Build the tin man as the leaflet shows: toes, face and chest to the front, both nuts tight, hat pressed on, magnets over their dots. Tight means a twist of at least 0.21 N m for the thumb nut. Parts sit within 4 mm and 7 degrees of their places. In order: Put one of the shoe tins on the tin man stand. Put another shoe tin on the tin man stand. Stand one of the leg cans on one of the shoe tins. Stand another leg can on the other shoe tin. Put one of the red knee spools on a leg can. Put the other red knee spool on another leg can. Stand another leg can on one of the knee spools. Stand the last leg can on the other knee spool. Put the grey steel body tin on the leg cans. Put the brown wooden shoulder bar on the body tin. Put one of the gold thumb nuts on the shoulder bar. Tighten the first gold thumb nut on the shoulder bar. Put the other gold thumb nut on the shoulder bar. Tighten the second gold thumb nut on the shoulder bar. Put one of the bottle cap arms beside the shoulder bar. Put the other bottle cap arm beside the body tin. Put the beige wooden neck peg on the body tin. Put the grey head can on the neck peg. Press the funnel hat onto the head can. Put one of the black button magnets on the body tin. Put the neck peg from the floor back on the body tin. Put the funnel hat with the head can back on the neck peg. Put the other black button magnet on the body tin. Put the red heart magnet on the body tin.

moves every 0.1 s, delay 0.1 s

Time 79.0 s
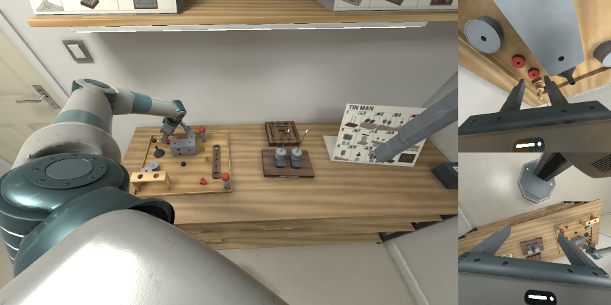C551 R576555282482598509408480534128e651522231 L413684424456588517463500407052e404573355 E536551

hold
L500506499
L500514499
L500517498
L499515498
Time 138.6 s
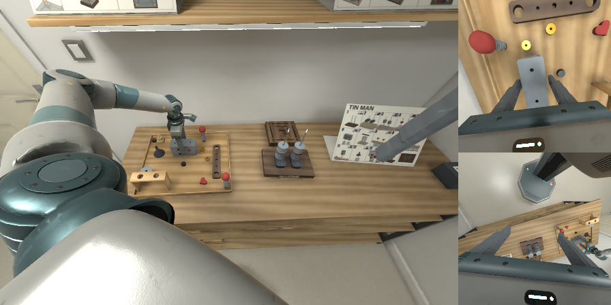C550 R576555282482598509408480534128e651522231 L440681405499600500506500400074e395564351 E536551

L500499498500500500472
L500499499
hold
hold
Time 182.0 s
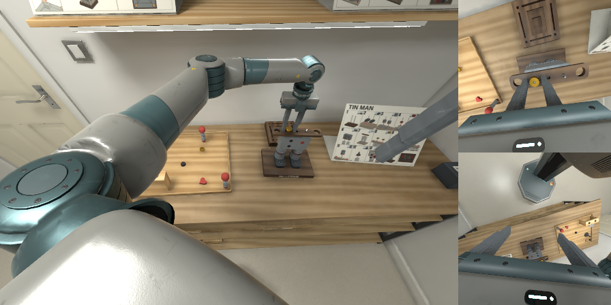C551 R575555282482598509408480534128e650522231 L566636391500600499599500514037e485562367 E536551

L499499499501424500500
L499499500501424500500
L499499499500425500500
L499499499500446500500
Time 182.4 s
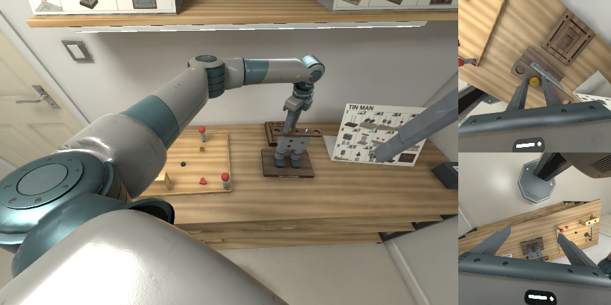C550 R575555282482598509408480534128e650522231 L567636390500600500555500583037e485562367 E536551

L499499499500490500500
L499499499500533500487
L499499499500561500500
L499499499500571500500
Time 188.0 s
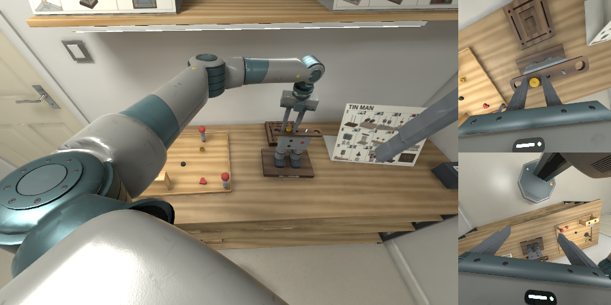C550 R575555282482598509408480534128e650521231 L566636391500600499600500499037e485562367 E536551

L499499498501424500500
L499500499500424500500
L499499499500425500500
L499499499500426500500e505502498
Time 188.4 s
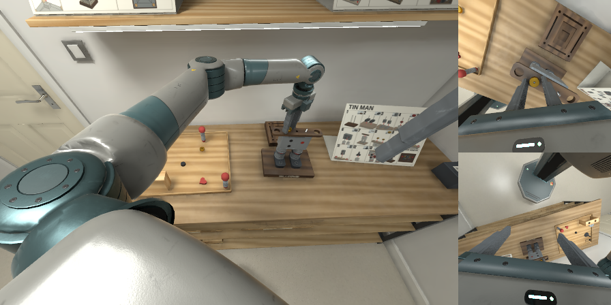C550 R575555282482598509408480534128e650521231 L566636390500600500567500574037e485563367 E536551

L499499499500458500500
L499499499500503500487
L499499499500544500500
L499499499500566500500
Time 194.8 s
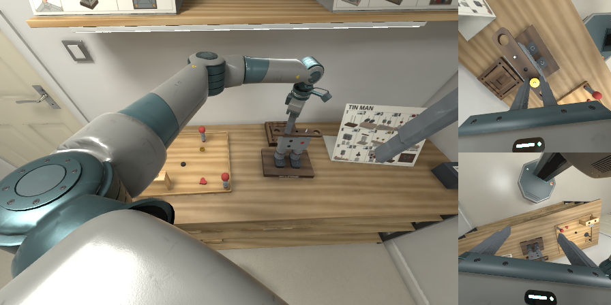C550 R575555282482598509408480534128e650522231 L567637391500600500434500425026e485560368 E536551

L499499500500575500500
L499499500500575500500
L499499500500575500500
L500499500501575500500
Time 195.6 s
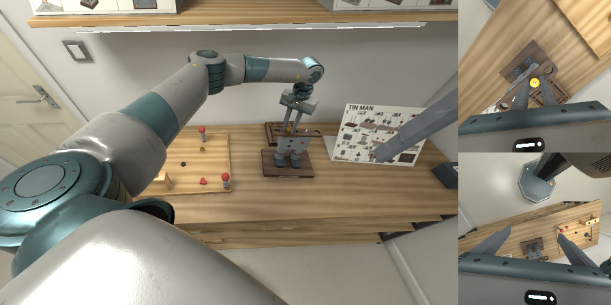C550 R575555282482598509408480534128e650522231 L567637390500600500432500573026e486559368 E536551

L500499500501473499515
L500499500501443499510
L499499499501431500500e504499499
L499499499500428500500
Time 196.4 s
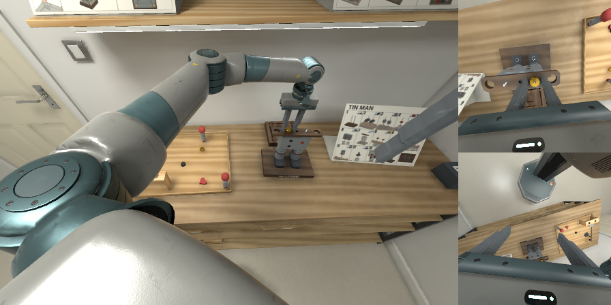C550 R575555282482598509408480534128e650522231 L567637391500600501402500478036e485559368 E536551

L499499499500427500500
L499499499500427500500
L499499499501427500500
L499499499501427500500
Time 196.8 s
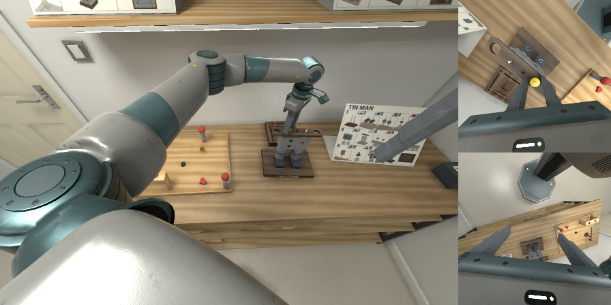C551 R575555282482598509408480534128e650522231 L567637391499600500449500414036e485559367 E536551

L499499499500427500500
L499499499500427500500
L499499499500443500500
L499499499500484500500
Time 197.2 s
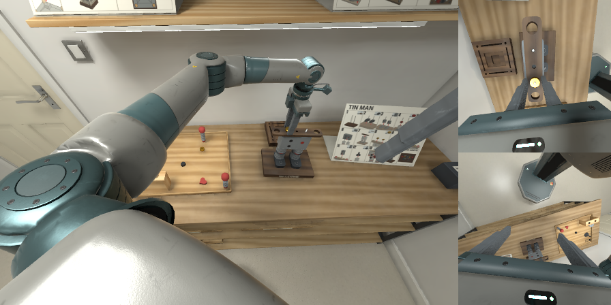C550 R575555282482598509408480534128e650522231 L567637391499600500526500404036e485560367 E536551

L500499499500525500479
L500499499500554499500
L499499499500565499500
L499499499500568499500
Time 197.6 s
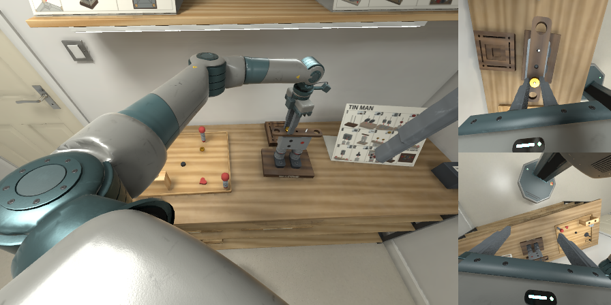C550 R575555282482598509408480534128e650522231 L567637391499600500506500400027e485560367 E536551

L499499499500565500500
L499499499500555500500
L499499499500545500500
L499499500500538500500
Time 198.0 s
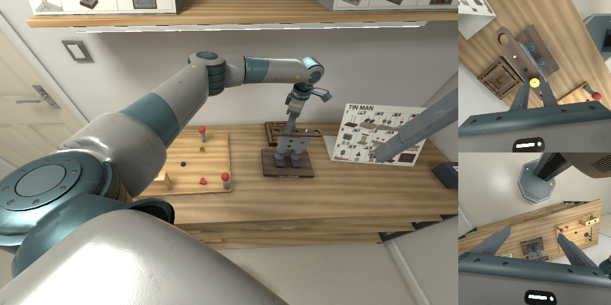C550 R575555282482598509408480534128e650522231 L567637391499600500441500419027e485560367 E536551

L499499500500533500500
L499499500500526500500
L499499500500519500500
L500499500500514500500
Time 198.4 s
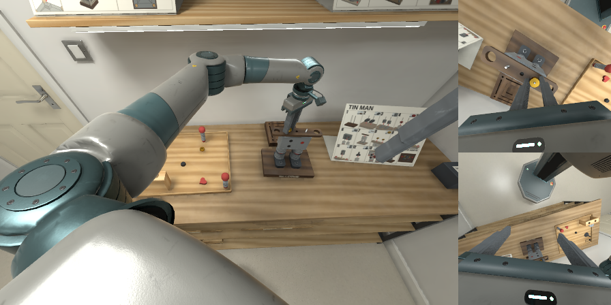C550 R575555282482598509408480534128e650522231 L567637391500600500417500444027e485559368 E536551

L499499499500499500500
hold
hold
hold
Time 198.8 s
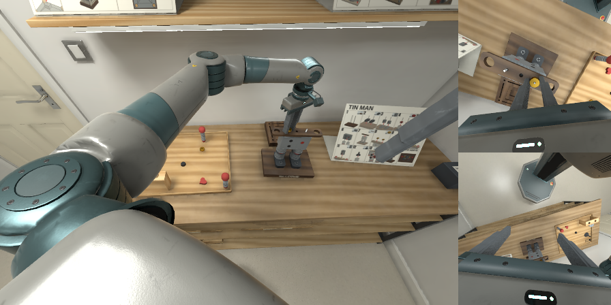C550 R575555282482598509408480534128e650522231 L567637391500600500415500447027e485559367 E536551

hold
L499499499500506500500
L499499499500512500500
L499499500500512500500
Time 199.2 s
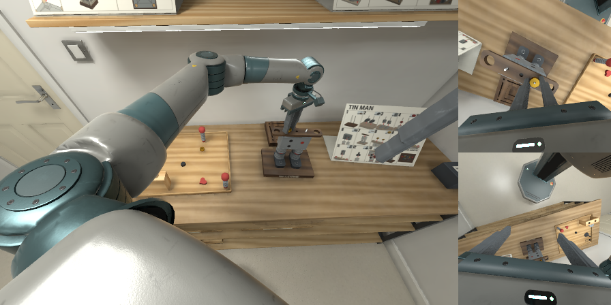C550 R575555282482598509408480534128e650522231 L567637391500600500415500448027e485559367 E536551

L499499500500508500500
hold
hold
hold
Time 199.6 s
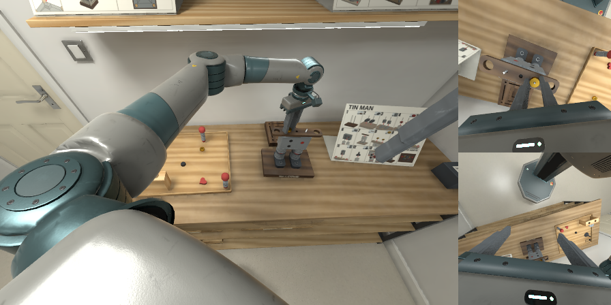C550 R575555282482598509408480534128e650522231 L567637391500600500410500455027e485559368 E536551

L499499499500508500500
L499499499500513500500
L499499499500513500500
hold
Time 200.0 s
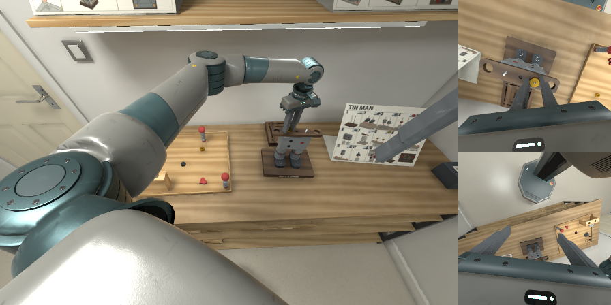C550 R575555282482598509408480534128e650522231 L567637391500600500407500464027e485559368 E536551

hold
hold
hold
L499499499500501500515
L499499499500501500511
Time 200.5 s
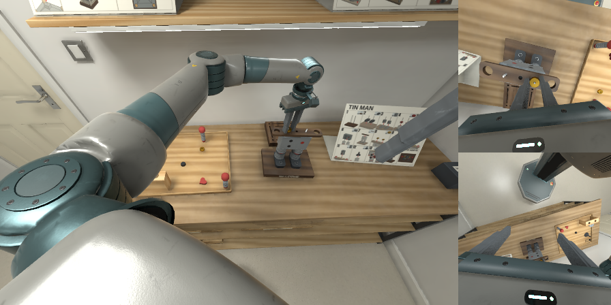C550 R575555282482598509408480534128e650522231 L567637391500600500406500466027e485559367 E536551

hold
hold
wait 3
L497490504
L493482510500500500508
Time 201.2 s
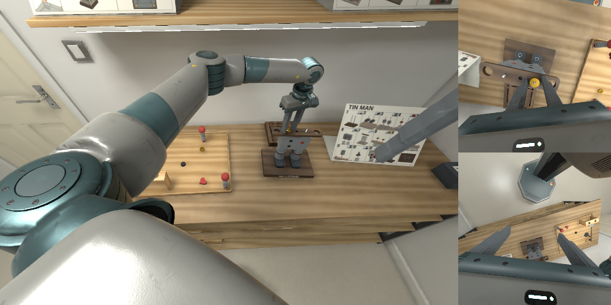C550 R575555282482598509408480534128e650522231 L567637391500600500406500467038e485559367 E536551

L485479517500496500500
L475484519500490500500
L462496520500482500500
L450509520500474500500
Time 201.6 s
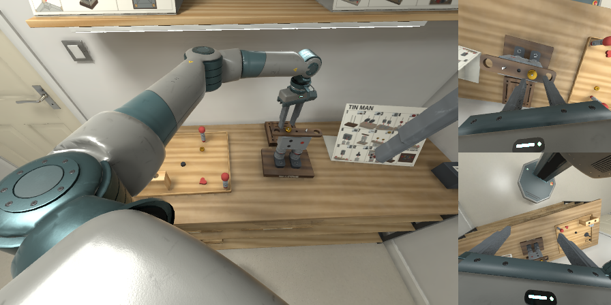C550 R575555282482598509408480534128e650522231 L562631396500600500408500462046e479556369 E536551

L441519520500467500500
L436525519500462500500
L436526517500458500500
L437528514500456500500
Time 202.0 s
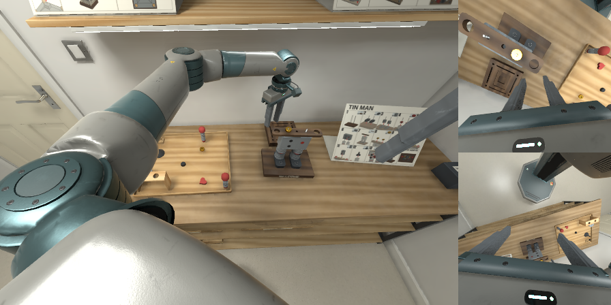C551 R575555282482598509408480534128e650522231 L544637403500600500427500432046e462560371 E536551

L441527513500456500500
L443527511500456500500
L445526510500456500500
L445527508500455500500
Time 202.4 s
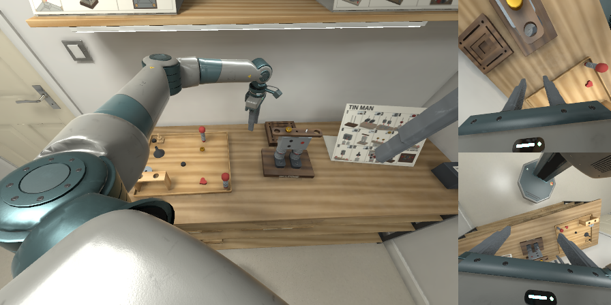C551 R575555282482598509408480534128e650522231 L525647407500600500468500405046e447564370 E536551

L446527506500455500500
L446528505500455500500
L447529504500456500500e466509492
L446530503501456500500
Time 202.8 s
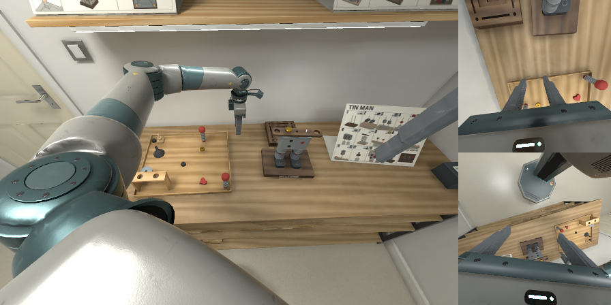C551 R575555282482598509408480534128e650522231 L508656410500600500518500402046e434568368 E536551

L445531501501456500500
L443533500500456500500
L441535498500457500500
L440536497500459500500
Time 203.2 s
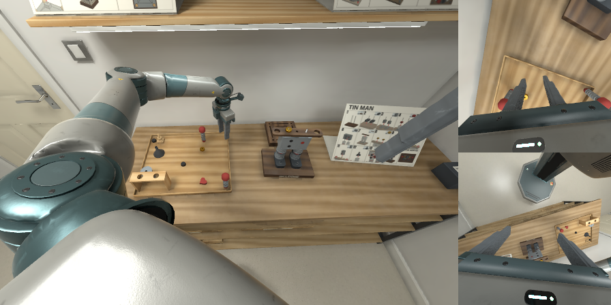C551 R575555282482598509408480534128e650522231 L490666411500600500562500422046e422571364 E536551

L441536496500463500500
L445535495500469500500
L454530496500477500500
L465524497501484500500
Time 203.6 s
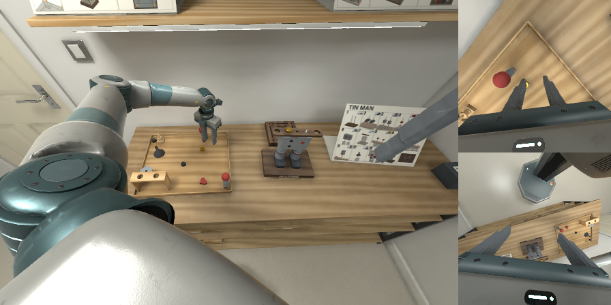C551 R575555282482598509408480534128e650522231 L471678410500600500588500453046e412574359 E536551

L476517499501491500500
L485512499
hold
L496503499500499501500
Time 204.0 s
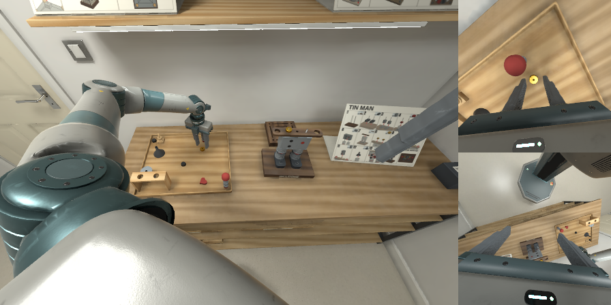C550 R575555282482598509408480534128e650522231 L463685409500600500593500462046e409575357 E536551

L499500499
hold
hold
hold
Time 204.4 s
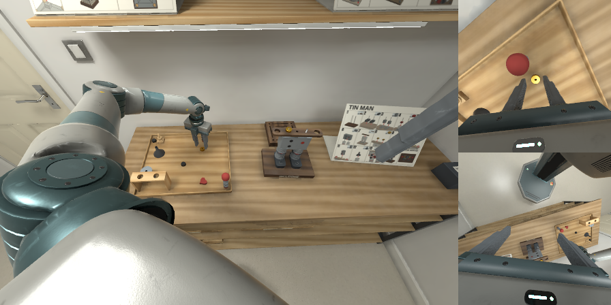C551 R575555282482598509408480534128e650522231 L463685409499600500593500463046e410575358 E536551

hold
L501498498
L502498498
L502498498
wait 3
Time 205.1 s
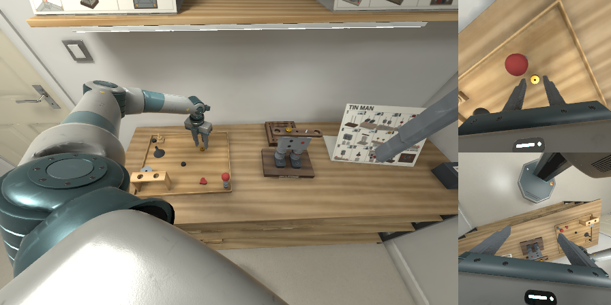C551 R575555282482598509408480534128e650522231 L463685409499600500593500463046e410575358 E536551

L501504497
L501510496
L501514496
L501515497
L501512498
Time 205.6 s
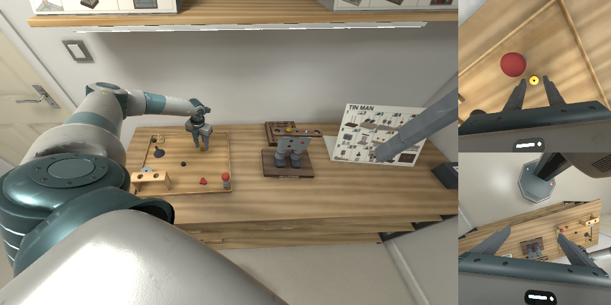C550 R575555282482598509408480534128e650522231 L464689409500600500593500463046e411577358 E536551

L500509498
L500505498
hold
hold
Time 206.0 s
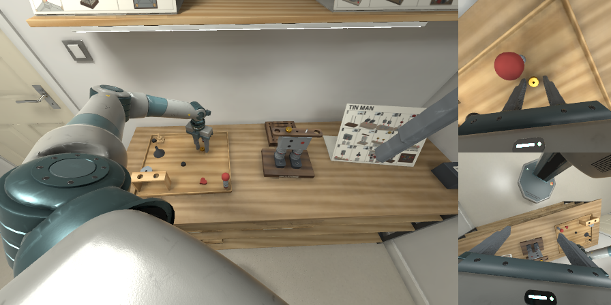C551 R575555282482598509408480534128e650522231 L463692408499600500593500463046e412579358 E536551

hold
L500498499500500499472
hold
L500498499
L500498499500500500500
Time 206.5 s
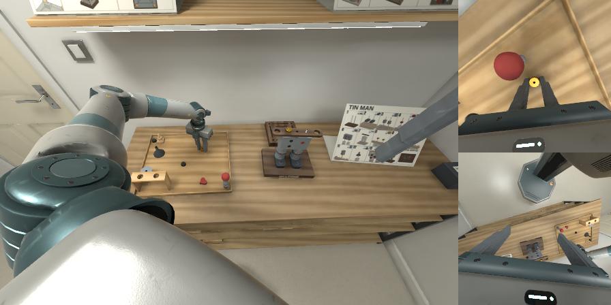C551 R575555282482598509408480534128e650522231 L463692408500600500593500463027e412579357 E536551

hold
hold
L506490503
L513482507
L526470507500496500500
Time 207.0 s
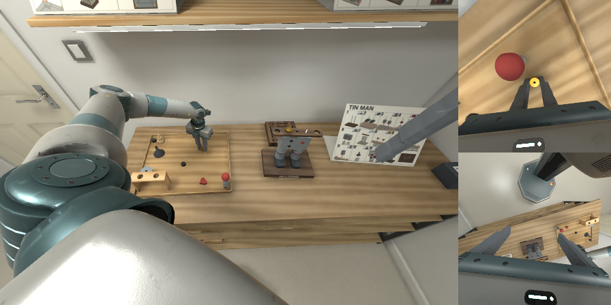C551 R575555282482598509408480534128e650522231 L465690409500600500593500463027e412578358 E536551

L537462503500491500500e518488512
L548457497500486500500
L553455491500483500500
L555455487500480501500
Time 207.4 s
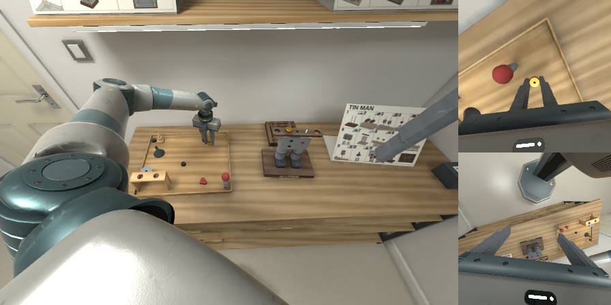C551 R575555282482598509408480534128e650522231 L478678410500600500597500475027e417574361 E536551

L555456486500479501500
L555456486500477500500
L556456486500476500500
L557456486500476500500
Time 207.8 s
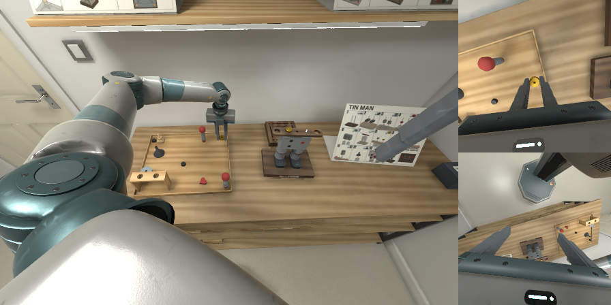C551 R575555282482598509408480534128e650522231 L496664406500600500600500500027e425571365 E536551

L557456486499476500500
L558456487500475500500
L558458486500474500500e546487511
L559460486500473500500
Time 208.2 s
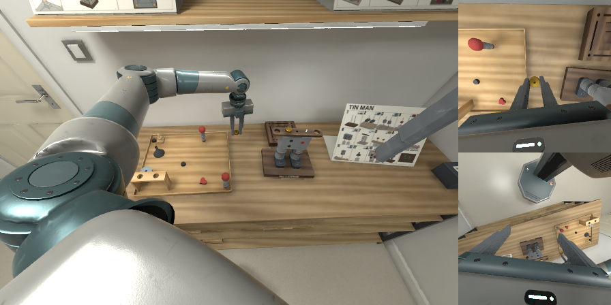C551 R575555282482598509408480534128e650522231 L514650402500600500596500527027e437568368 E536551

L559461486500473500500
L560463486500473500500
L561465485500473500500
L563466484500473500500
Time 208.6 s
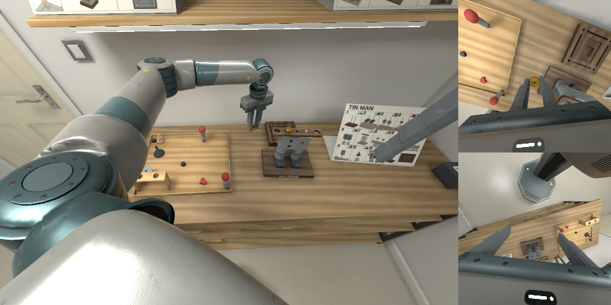C551 R575555282482598509408480534128e650522231 L533639398500600500584500555027e453564371 E536551

L563468483500473500500
L564469484501473499500
L564472484501473499500
L565473485501474499500
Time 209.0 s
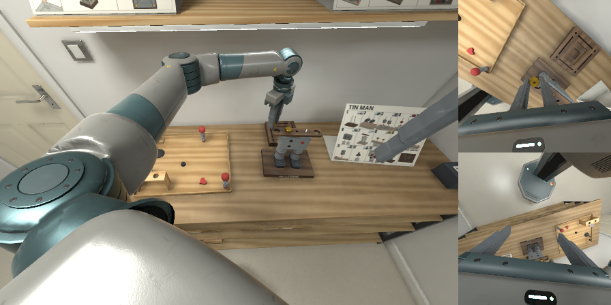C551 R575555282482598509408480534128e650522231 L554629393500600500564500577027e472561370 E536551

L565476485500476500500
L564479486500479500500
L561482487500482500500
L552488491501486500500
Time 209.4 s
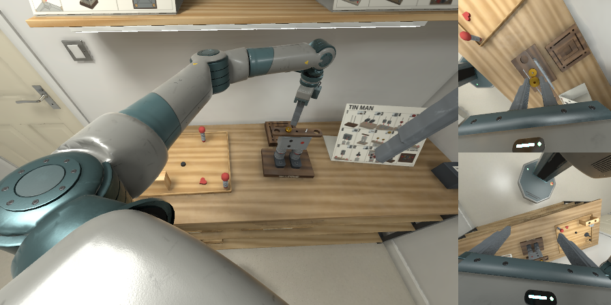C551 R575555282482598509408480534128e650522231 L575623389500600499543501591027e493557365 E536551

L540493496501490499500
L526498501
L515501504
L507501504
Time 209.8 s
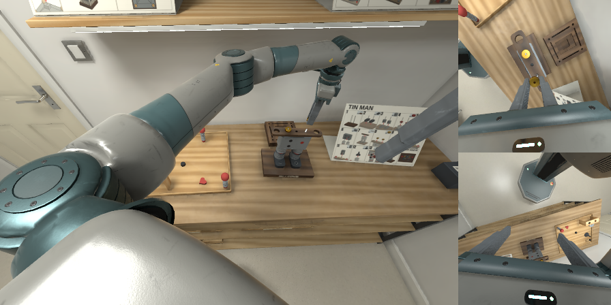C550 R575555282482598509408480534128e649522231 L586621389500600499534500594027e505555360 E536551

hold
hold
hold
hold
hold
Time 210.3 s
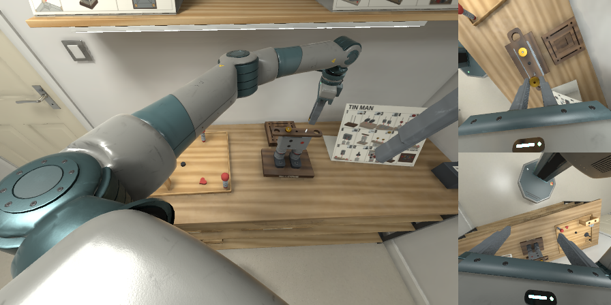C550 R575555282482598509408480534128e650522231 L587622389501600500534500594027e507555359 E536551

hold
L497500500
hold
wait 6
L498506499500499500500
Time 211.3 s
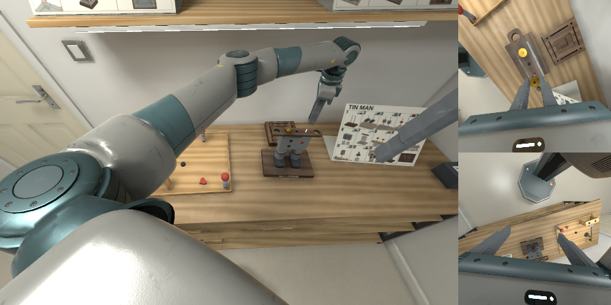C550 R575555282482598509408480534128e650522231 L587622389501600500534500594027e506556359 E536551

L498514499
L498522499
L498525499
L499522499
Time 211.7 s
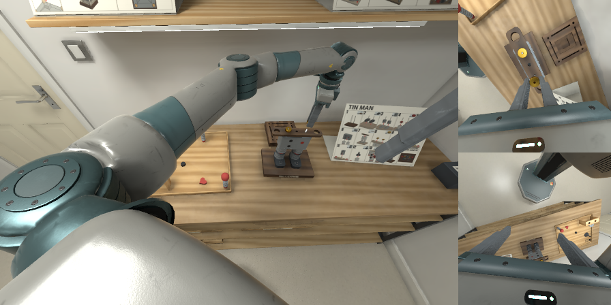C550 R575555282482598509408480534128e650522231 L587628390501600500534500594027e507559359 E536551

L498518499
L498512499
L498508499
hold
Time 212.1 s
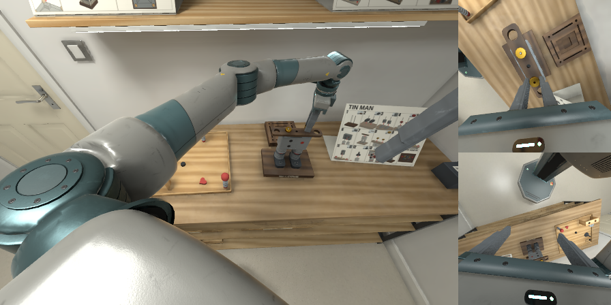C551 R575555282482598509408480534128e650522231 L586633389501600500534500594027e507562358 E536551

L498502499
hold
hold
hold
L498500499
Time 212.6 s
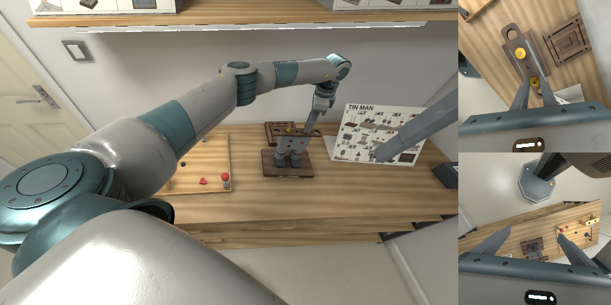C550 R575555282482598509408480534128e650522231 L586634389501600500534500594027e506562358 E536551

L498502499
L499504499
L499504499500504500500
L498503498500523500500
L498501498500546500500
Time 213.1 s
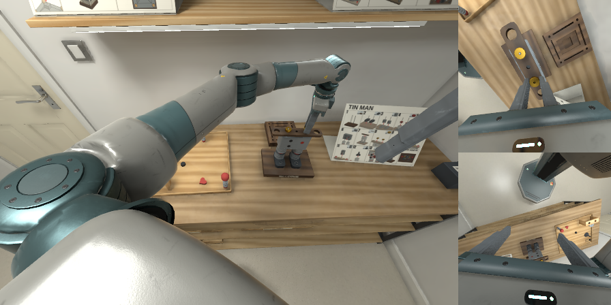C550 R575555282482598509408480534128e650522231 L586635390501600500536500593027e507563358 E536551

L498499498500563500500
L498498499500571500500
L498498499500574500500
L498498499500574500500
